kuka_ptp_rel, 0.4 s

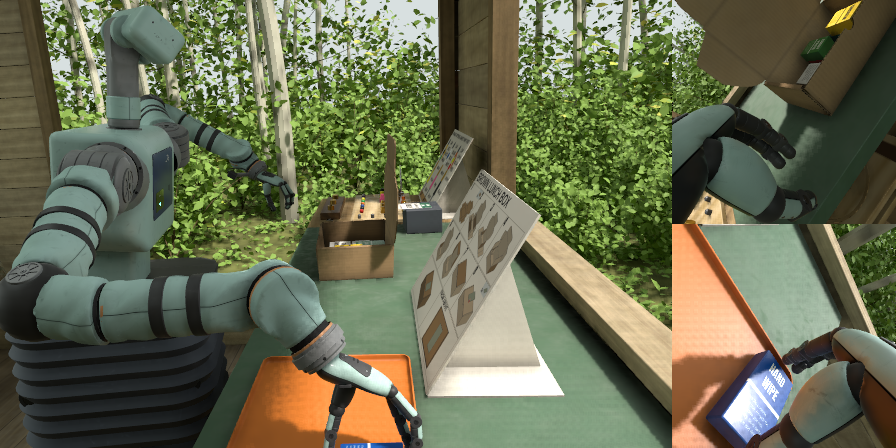R joints -2 71 11 90 74 -65 21, 432 -617 37, -4 -22 -97, 99 -13 -1, 81, tips 13 -8 104, 18 86 105, 4 88 105. L joints 89 132 -115 127 139 -21 -47, 332 437 113, 15 -7 -99, -89 42 -17, 32, tips 13 -17 105, 17 -62 106, 4 -62 105. Torso joints 248. Base. Camera 363 -1159 434, 8 97 -24, 99 -10 -6

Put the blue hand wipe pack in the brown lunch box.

R: PTP_REL {A1 0.75, A2 -1.63, A3 -1.52, A4 -1.31, A5 -1.91, A6 1.69, A7 -1.02}
L: PTP_REL {A1 -0.11, A2 -0.17, A3 0.10, A4 -0.03, A5 -0.10, A6 0.11, A7 0.14}
